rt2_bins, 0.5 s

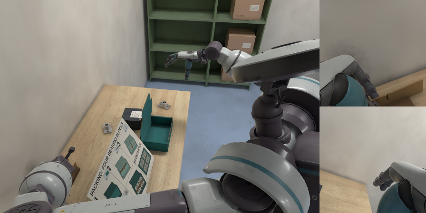R 720 -496 293, 37 15 -92, 91 13 39, 119, tips 21 -14 152, 30 130 154, 6 130 154. L 855 316 48, 22 -25 -94, -87 -48 -8, 0, tips 21 -47 152, 29 -65 153, 5 -64 154. Base. Camera 8 563 1018, 49 -62 -61, -79 -62 -1

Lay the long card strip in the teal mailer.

0 128 128 128 128 128 128 0 128 128 128 128 128 128 128 128 128 126 127 159 128 128 128 255 128 128 128 128 128 128 128 128 128 128 128 128
